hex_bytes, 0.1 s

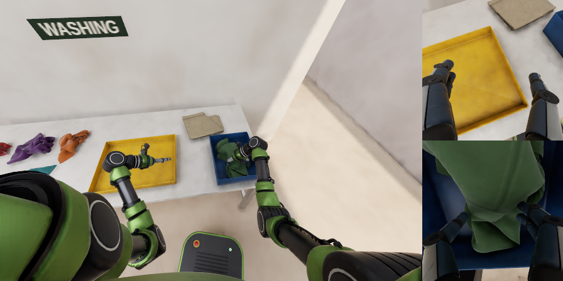R 162 817 454, -2 99 13, 99 0 15, 85, tips 0 -52 146, 12 50 147, -12 50 147. L -310 696 436, 10 71 70, 96 13 -26, 126, tips 0 75 145, 12 -74 147, -12 -74 147. Base. Head 8 52. Camera 889, 0 79 61, 100 0 0

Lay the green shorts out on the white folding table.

80980181A800800800523800800800800800800800800800800800800800800800000800800800800800800800800800800800800800800
